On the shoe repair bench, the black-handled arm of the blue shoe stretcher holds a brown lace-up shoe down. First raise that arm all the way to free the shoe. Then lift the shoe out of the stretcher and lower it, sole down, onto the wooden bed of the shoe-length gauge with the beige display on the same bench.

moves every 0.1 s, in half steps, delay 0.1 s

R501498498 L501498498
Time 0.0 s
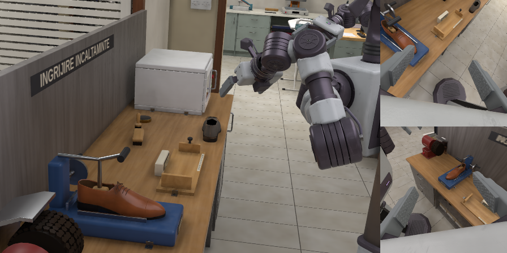C518 R605563694428538443432470566104e700582736 L540583587476562574594495534104e582585498

hold
L494498501502502500500
R504500499 L482498509504504501500
L467498515506504500500
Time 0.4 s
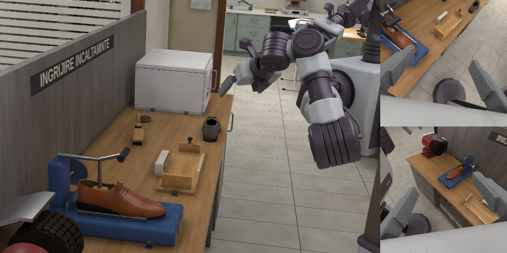C518 R605563694428538443432470566104e700582736 L538583588477561576594495532104e580585499

L454498522508506500500
L439500530508506500500e432504515
L425508539508506500500e411508522
L415518548504506499500e403504533
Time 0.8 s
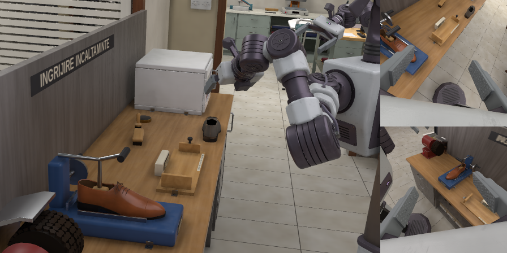C518 R605563694428538443432470566104e700582736 L525583594482557580596492528104e566586502

L407530556500506500500e399500540
L401546566494506501500e399496550
L403562572488506503500e393496560
L403578574480504503500e392492572
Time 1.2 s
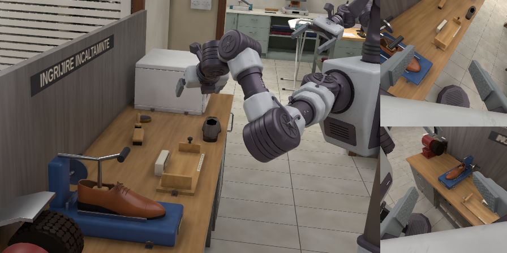C518 R605563694428538443432470566104e700582736 L505593607487560579597492522104e544586512

L407592573473504507500e398486579
L414602567464504511500e404476586
L421608557456506515500e413472590
L428606543453508520500e424470591
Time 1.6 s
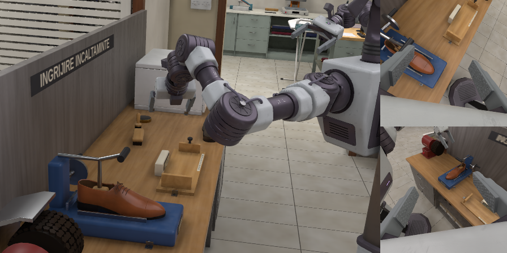C518 R604564694428538443432470566104e700582736 L486614621486576563598503518104e525581529

L433600527450508523500e435474595
L436586510449508525500
L439570497449510527500e456474587
L441554486451510527500e466462579
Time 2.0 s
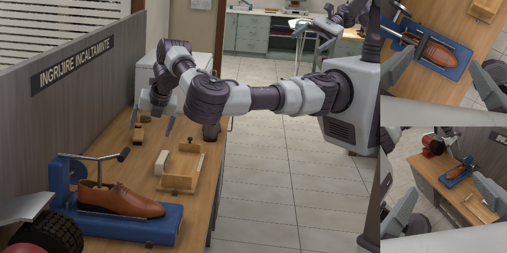C518 R605564694428538443432470566104e700582736 L472633625476591534597523506104e513576548

R503498497 L444534481457510525500e474458570
L451522477462508522500e482468558
L462510481469506518500e485478553
L473504484477506514500e489484540
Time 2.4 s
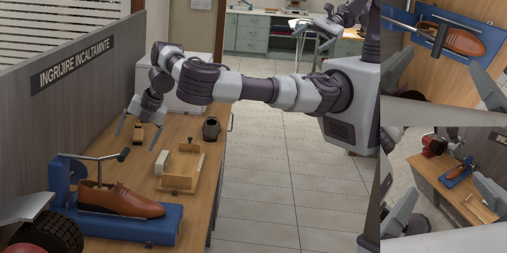C518 R605563694428538443432470566104e700582736 L461639621464592511592537492104e509570559

L485500489486504510500
hold
hold
hold
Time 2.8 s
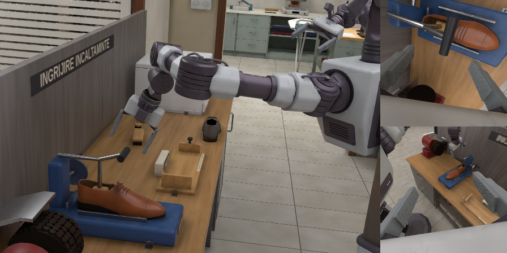C518 R605563693428538442432470566104e700582736 L459639620460591506591541488104e509569562

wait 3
L504496499
L506496499
hold
hold
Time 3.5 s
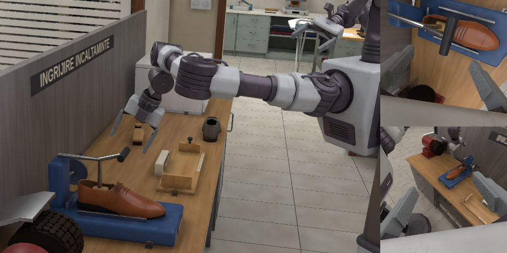C518 R605563694428538442432470566104e700582736 L459639620460591506591541488104e509569561

hold
L492524500500500500460
L480550501500500500460e495508514
L471566499498498500460
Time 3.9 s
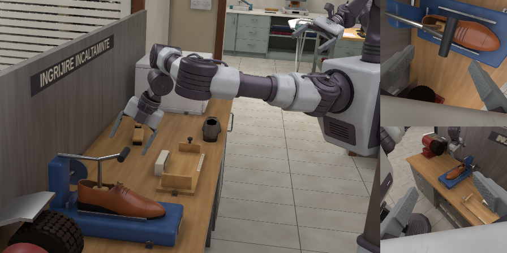C518 R605563694428538443432470566104e700582736 L457644620460591506591540488096e508570563

L469564501500500500460
L475556500500500500460
L484542500500500502460
L494524500500500502460
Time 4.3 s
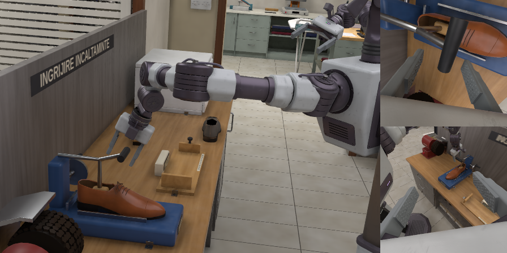C518 R604563694428538443431470566104e700582736 L451656621460592505591540488061e507573566

L500510500502500501460
L502500500502500500468
L502498500500500500500
hold
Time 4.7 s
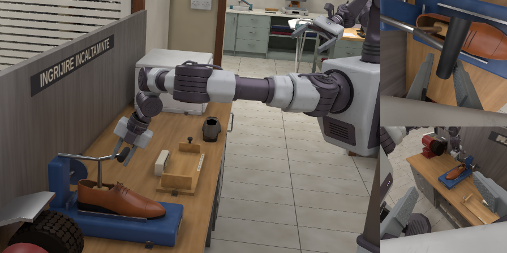C518 R605563693428538443432470566104e700582736 L451658621460592505591540488027e507574566

hold
hold
L494472501501500504500
L488448503502500508496
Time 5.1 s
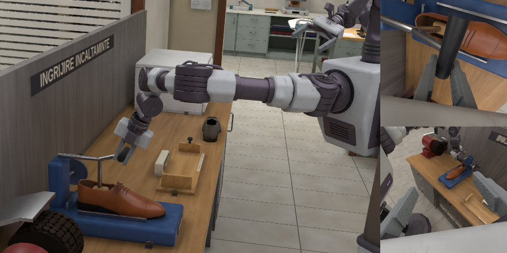C518 R605563694428538442432470566104e700582736 L451657621460591505591540488024e507574566

L480426503503500514506
L470416505504500516500
L460410506502500518500
L451412508502500518500
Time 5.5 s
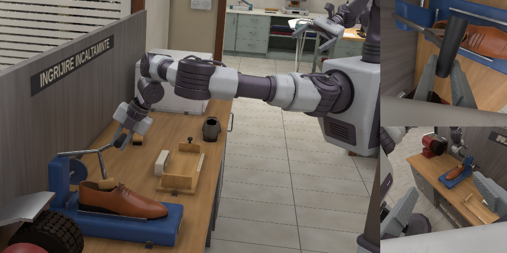C518 R605563693428538442432470566104e700582736 L447641621452588506587548488024e508570565

L442414508502500518500
L436420510502500516500e501470520
L430426509502500518500e500470525
L426430510502500518500
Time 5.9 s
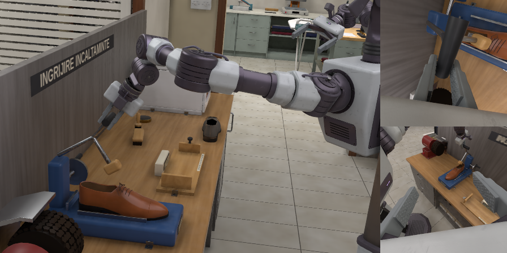C518 R605563694428538442432470566104e700582736 L435625623443582507581558489024e508564568

L422436509502500518500
L418440510502500518500
L422452509502500518500
L426460510502500516500
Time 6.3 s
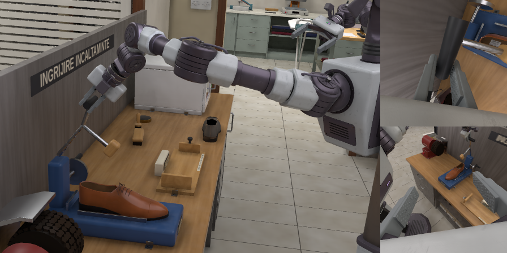C518 R605563694428538443432470566104e700582736 L418614625435575509575566490024e507560576

L440470507501500514500
L452478506501500512500
L464484505
L474488502501500506500
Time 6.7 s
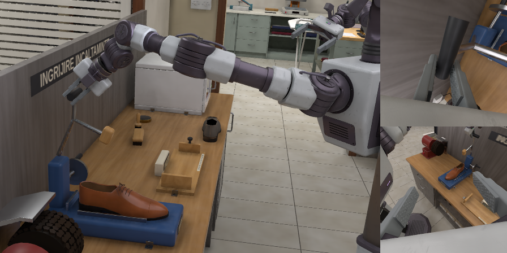C518 R605563694428538443432470566104e700582736 L407610627430571509570571491024e507560584

L486492501
hold
hold
hold
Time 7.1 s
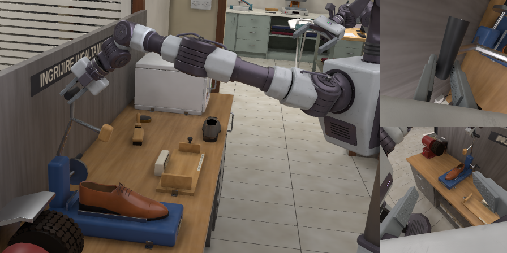C518 R606563694427538442432470566104e700582736 L407609627430571509570571490024e507560585

R498500499 L490492500501500504522
hold
hold
hold
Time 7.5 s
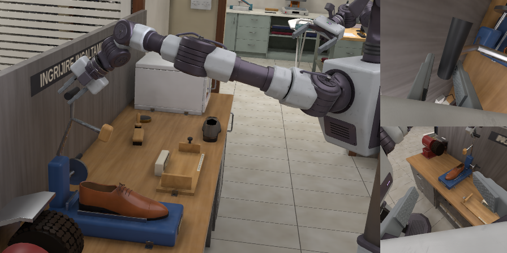C518 R605563694428538442432470566104e700582736 L406608627429569509569572491039e507560586

hold
R505498497
L519484495504496499506
L538466495510490498500
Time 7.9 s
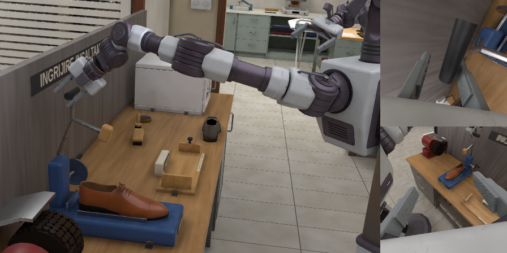C518 R604563694428538443431470566104e700582736 L405608627429570509569572492046e507560584

L556458494516482496513
L572460492521476495500
L575470494525472494510
L561484495525470494500
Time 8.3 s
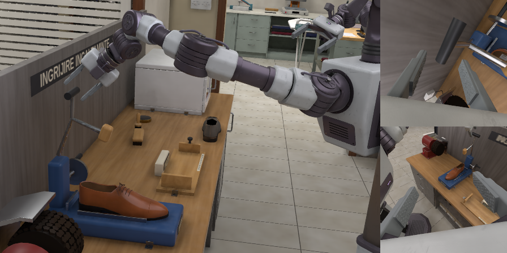C518 R605563693428538442431470566104e700582736 L418601626429570509571569513064e508557575

L551498498525470494510
L551506499525470494500
L555512499527470493510e504492484
L557512498527470493500e508484484
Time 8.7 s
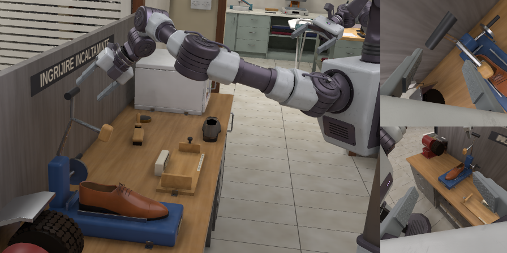C518 R604563694428538442431470566104e700582736 L429601626431572507568562541079e509557570

L559514496525470494510e508482490
L559516498525470494500e508486490
L558518500525472492510e506488492
L554520501527472491500e504490493
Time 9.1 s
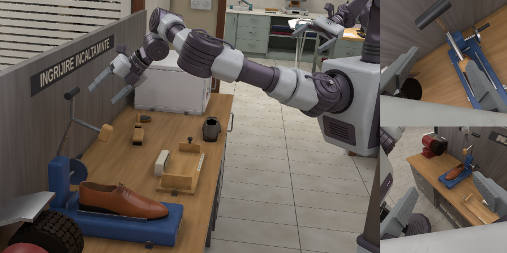C518 R605563694428538442432470566104e700582736 L440605625432573506559549564093e511555567

L551520499527472493511e505490495
L553520497525470494500e505490495
L553520497525470494500e502496500
L551520499525472494500e502492500
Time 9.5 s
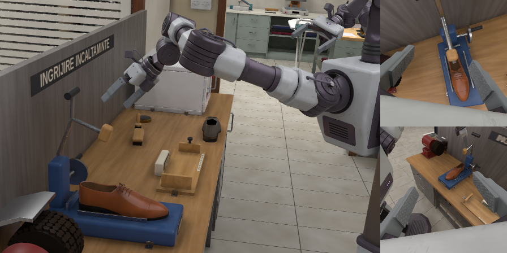C518 R605563694428538442431470566104e700582736 L450609625434575506545532583104e512553564

L551522499525472494500e504488499
L551522499527470493500e504488501
L551522499527470493500e504490501
L549524500525472494500e503490503
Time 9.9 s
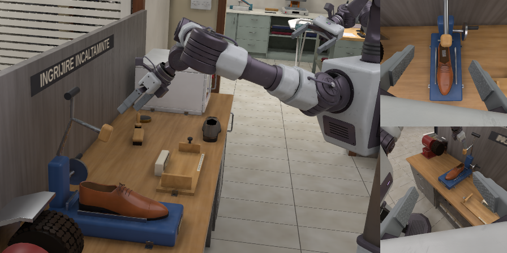C518 R605563694428538442431470566104e700582736 L462615625436577507524511596104e513551563

L543520499521476493500e501492506
L535516499517482494500e501494506
L524510498512488497500
L512502499
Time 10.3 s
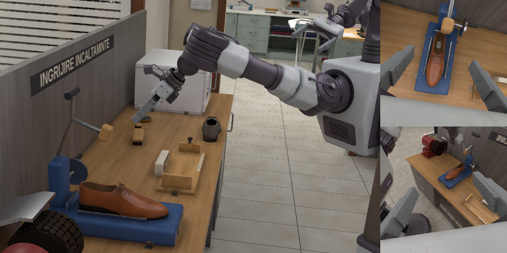C518 R605563694428538442431470566104e700582736 L467618626437578508514500599104e513550563

hold
hold
hold
R503502497 L501500498
R503508497e498510500 L501508498e500508506
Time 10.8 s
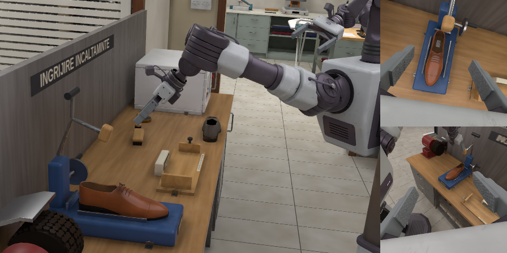C518 R605563694428538442431470566104e700582736 L468618626437578508513500599104e513550563

R504518499e498520500 L503520497e500518506
R502530500e496532501 L504530499e500530506
R502540500e498542500 L502538500e500540506
R501550498e500550500 L502548500e497548505
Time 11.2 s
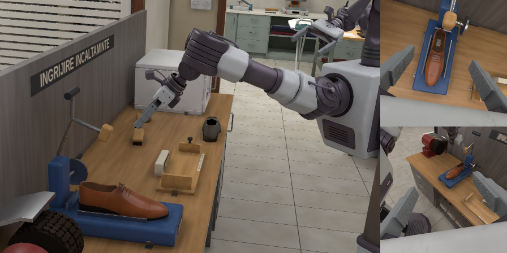C518 R605569694428538443432470566104e700588736 L468623626437578508513500599104e513556563

R501554498e502552500 L501554498e497548505
R503548497e500548500 L501548498e497544505
R503540497e498542500 L503538497e499540504
R503538497e498540500 L504536499e499540504
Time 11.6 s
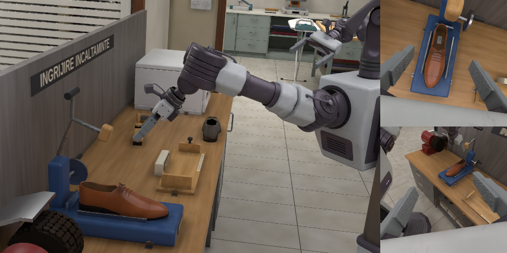C518 R605579694428538443432470566104e701598736 L468634625438578508513500599104e513566563

R504542499e498542500 L504540499e500542506
R502544500e498544500 L502544500e500544506
R502544500e498544500 L502542500e499544504
R502540500e496542501 L501540498e499542504
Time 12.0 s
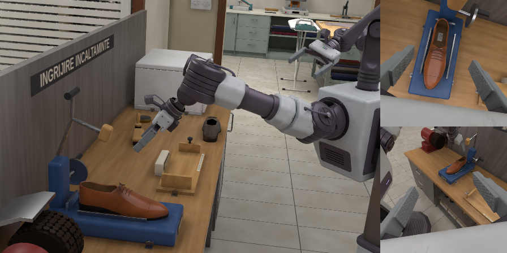C518 R605588694428538442431470566104e701607736 L468643626437578508513500599104e513575563

R503538497e496540501 L501538498e499540504
R503540497e498542500 L501540498e499540504
R503538497e498540500 L502538500e500540506
R502538500e496542501 L504538499e499540504
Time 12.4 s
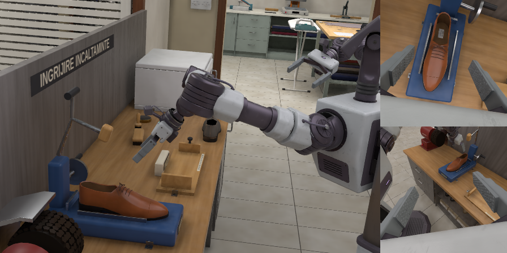C518 R605597693428538442432470566104e701616736 L468652625438578508513500599104e513584563

R502540500e496540501 L504538499e499538504
R502538500e498538500 L501536498e499536504
R503536497e498536500 L501534498e499536504
R503534497e498536500 L502532500e499536504
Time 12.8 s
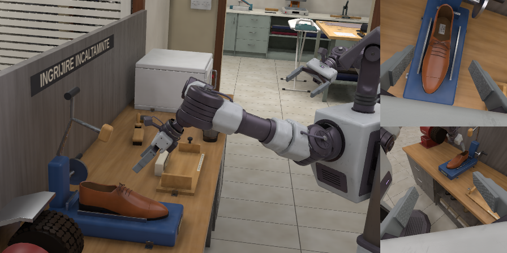C518 R605605694428538442432470566104e701624736 L468660625437578508513500599104e513592563

R501534498e498536500 L504534499e500536506
R502536500e498538500 L502536500e499538504
R502536500e496540501 L501536498e499538504
R504532499e496536501 L501530498e501534504
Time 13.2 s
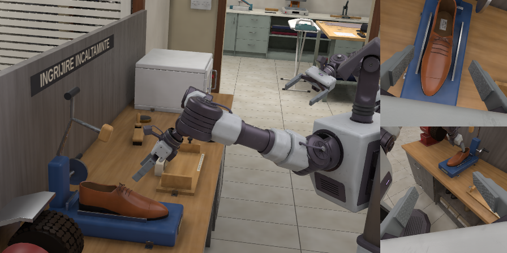C518 R605613694428538443432470566104e701632736 L468668626437578508513500599104e513600563

R501522498e494526501 L501520498e503528503
Re494512501 L502508500
hold
hold
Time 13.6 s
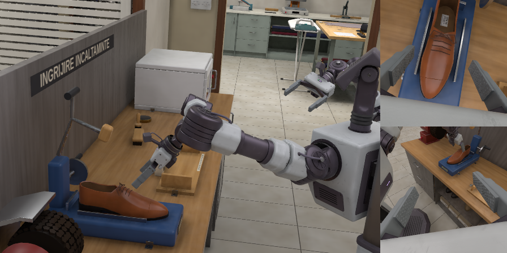C518 R605616694428538442432470566104e700635736 L468671626437578508513500599104e513603563

R504502499
hold
hold
L489516499500496500500
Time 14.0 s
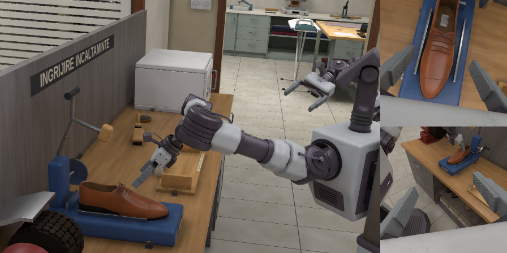C518 R605617694428538442432470566104e700635736 L468671626437578508513500599104e513603563

L473536499500494500500
L458552498500494500500
L450560498500494500500
L452558500e484538518
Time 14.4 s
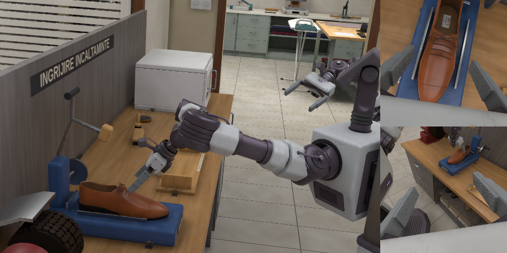C518 R605617694428538443432470566104e700635736 L461680626438578505509500600104e511608566

L457550502e484546510
L466540502502500501500e487546505
L473532501e489538507
L479526499e493530504
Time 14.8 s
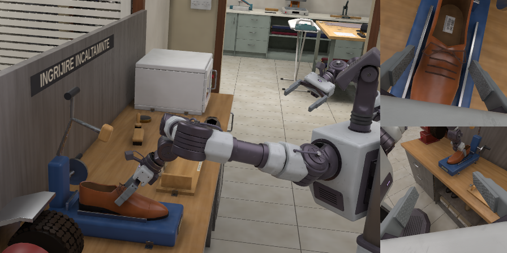C518 R605617694428538443432470566104e700635736 L452690626438578505508500600104e508616567

L482520500500500502461e495520505
L490512500
L496504501500500500500
hold
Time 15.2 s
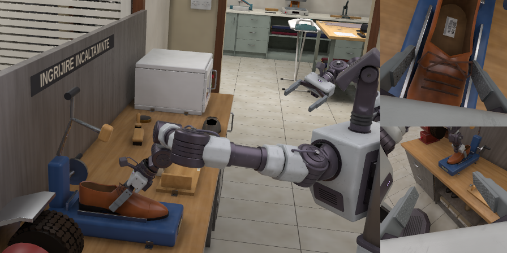C518 R605617694428538443432470566104e700635736 L449694626437578504507500600094e507619568

hold
hold
hold
hold
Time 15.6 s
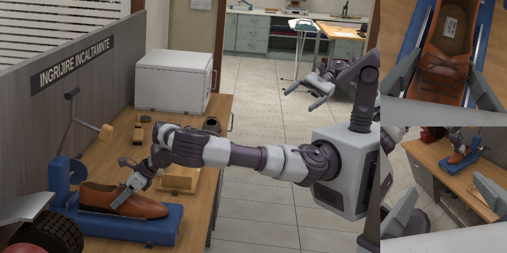C518 R605617694428538442432470566104e700635736 L449694626437578504508500600079e507619568

L512478497
L524456496
L542438496
L556434492
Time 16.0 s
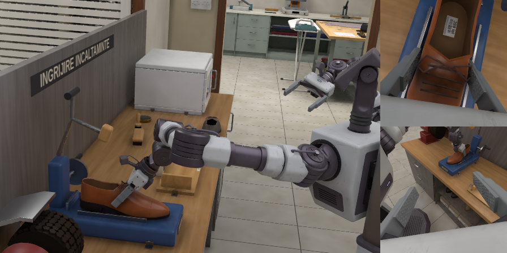C518 R604617694428538442431470566104e700635736 L451689626437578505508500600080e508617566

L554444493
L542460496e506472500
L522480499e504476507
hold
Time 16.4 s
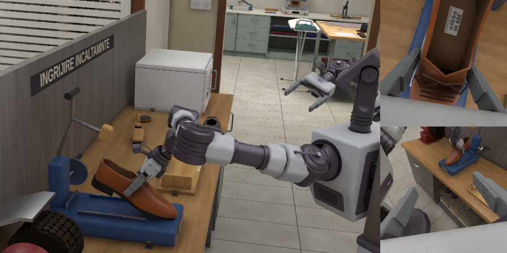C518 R605617693428538442431470566104e700635736 L461680624437578505508500600080e510612565

L504496499
L504494499
hold
L500504500
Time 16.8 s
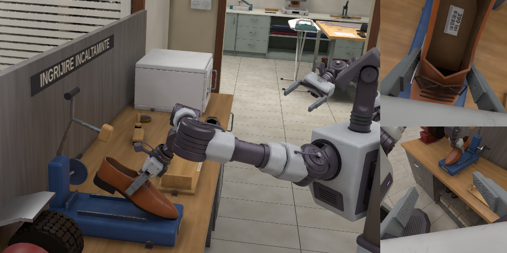C518 R605617694428538442431470566104e700635736 L461680624437578504507500600079e510612565

L490522500
L484538500
L484546500
L487542499
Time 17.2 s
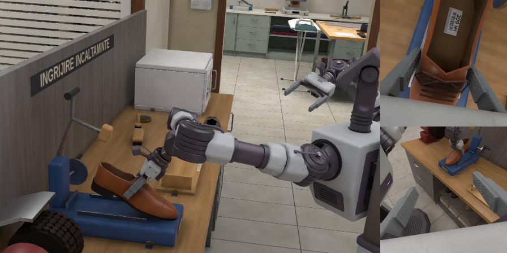C518 R605617694428538443432470566104e700635736 L458686625438578504507500600080e509615565

L494534500
L498522499
L500516500
L502510500
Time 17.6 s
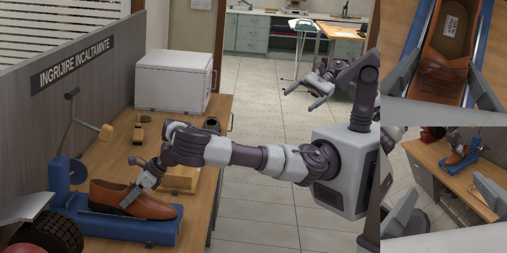C518 R605617694428538443432470566104e700635736 L456693625438578504507500600080e508618566

hold
hold
L502500500500500500524
hold
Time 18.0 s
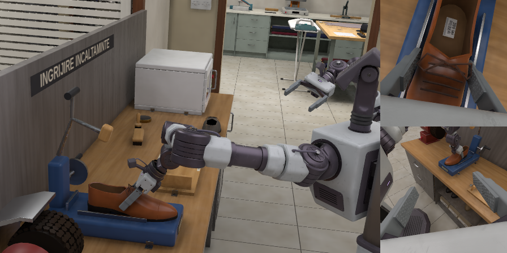C518 R605617694428538443432470566104e700635736 L456694625437578504508500600080e508619566

hold
hold
hold
hold
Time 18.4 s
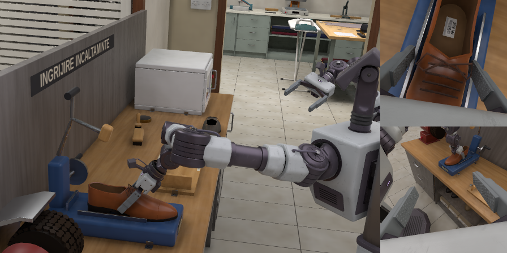C518 R605617694428538442432470566104e700635736 L456694625437578504508500600103e508619566

L504498499
L514498499500500494500
L526496498499500488500
L530494497499500486500
L528496497499500488500
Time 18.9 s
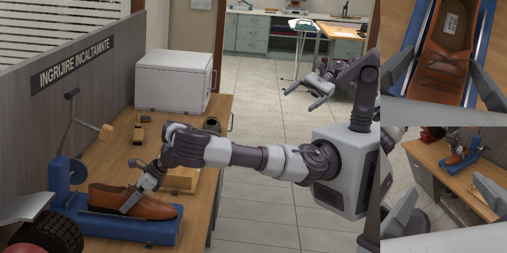C518 R605617694428538442431470566104e700635736 L459694625442581504508500600103e508618566

L518498498500500492500
hold
hold
L501498498500500500461
